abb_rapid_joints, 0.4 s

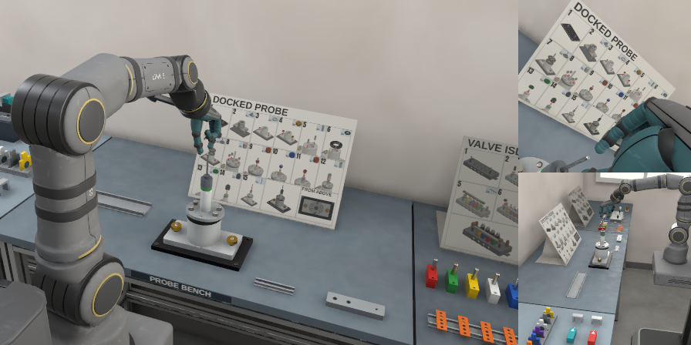R joints 10 -6 8 109 -14 42 25, 480 -35 1127, 1 0 -100, 94 -35 1, 10, tips 12 23 105, 13 56 106, 6 36 62. Torso joints 563. Base. Camera -407 -352 1592, 86 19 -48, 26 -96 9
MoveAbsJ [10.2,-6.5,7.6,108.8,-14.3,42.4,25.5], vmax, fine, tool0;
g_MoveTo 10.0;
Set_thumb [12.4,23.4,104.9];
Set_index [13.0,55.8,105.7];
Set_middle [5.5,36.2,62.4];
Set_torso [562.7];
Set_base [0.0,0.0,0.0];

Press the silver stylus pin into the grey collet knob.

MoveAbsJ [10.2,-7.2,7.8,112.0,-15.0,40.1,26.7], vmax, fine, tool0;
g_MoveTo 10.4;
Set_thumb [12.5,23.5,104.9];
Set_index [12.9,55.7,105.7];
Set_middle [5.5,36.1,62.4];
Set_base [-0.2,-0.1,0.0];
